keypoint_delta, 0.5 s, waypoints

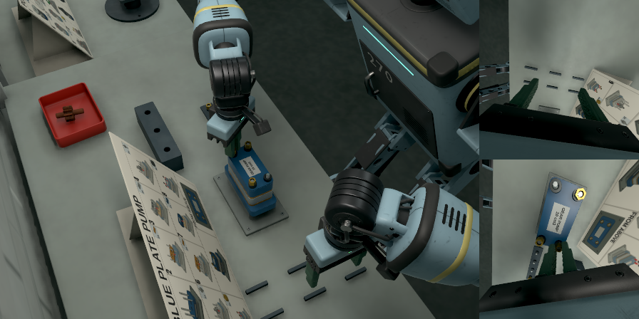R -25 846 687, 0 100 0, -52 0 -85, 12. L 152 794 378, 0 100 0, -89 0 -45, 78. Base. Camera 992, -1 79 61, 100 1 0

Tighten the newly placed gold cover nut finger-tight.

R500501500504500470497500529 L500500500 B500500500
